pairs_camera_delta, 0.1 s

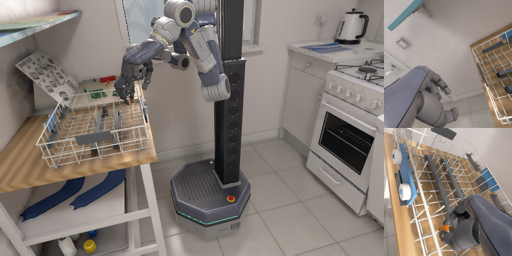R -299 -126 1121, 6 86 50, -51 46 -73, 1, tips 15 35 124, 16 58 126, 6 45 65, -10 42 57, -22 41 53. L -163 -124 698, -11 88 46, 87 -14 48, 17, tips 15 -24 124, 15 -69 125, 6 -43 75, -10 -41 66, -21 -40 59. Base. Camera 1328, -6 -86 -50

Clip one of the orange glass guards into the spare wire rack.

R: position x=+0 y=+0 z=+0 grip=-1 thumb thumb_x=+1 thumb_y=+7 thumb_z=-2 index index_x=+1 index_y=-7 index_z=-2 middle middle_x=+0 middle_y=+0 middle_z=+0 ring ring_x=+0 ring_y=+0 ring_z=+0 little little_x=+1 little_y=-1 little_z=+1 | L: position x=+0 y=+0 z=+0 grip=-1 thumb thumb_x=+0 thumb_y=+0 thumb_z=+0 index index_x=+0 index_y=+0 index_z=+0 middle middle_x=+0 middle_y=-1 middle_z=+1 ring ring_x=+0 ring_y=+0 ring_z=+0 little little_x=+0 little_y=+0 little_z=+0 | base forward=+0 left=+0 turn_left=+0.0
